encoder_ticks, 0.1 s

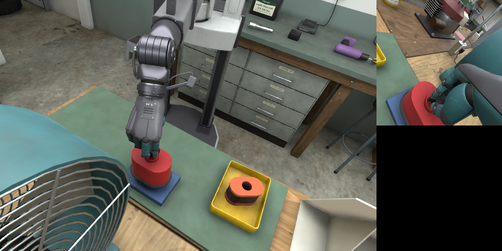R joints -7 91 149 4 -54 -7, 780 114 154, 0 1 -100, 98 21 0, 8, tips 14 35 122, 23 57 122, 5 59 123, -8 29 64, -18 31 56. Torso joints 706. Camera 1111 240 610, -70 -10 -71, -28 95 13
1972,3080,149,2098,1435,1972,8,14,35,122,23,57,122,5,59,123,-8,29,64,-18,31,56,706

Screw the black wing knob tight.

1962,3081,148,2047,1437,2054,0,22,66,105,21,47,118,5,40,113,-8,29,63,-17,31,57,706
